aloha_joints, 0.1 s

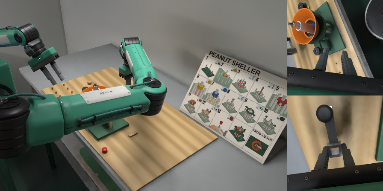R joints 79 15 -80 71 -102 93 -28, 691 -39 78, 1 0 -100, -99 13 -1, 29. L joints 66 56 -61 139 84 -73 -59, 413 116 178, 16 -53 -83, -62 61 -50, 30. Torso joints 632. Camera -71 -777 723, 63 55 -54, 66 -75 1
[1.148, 0.975, -1.058, 2.434, 1.463, -1.268, -1.029, 0.27, 1.387, 0.254, -1.404, 1.231, -1.786, 1.616, -0.486, 0.26, 0.632]

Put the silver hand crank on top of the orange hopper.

[1.148, 0.975, -1.058, 2.434, 1.463, -1.268, -1.028, 0.27, 1.426, 0.265, -1.384, 1.276, -1.756, 1.666, -0.445, 0.00, 0.632]
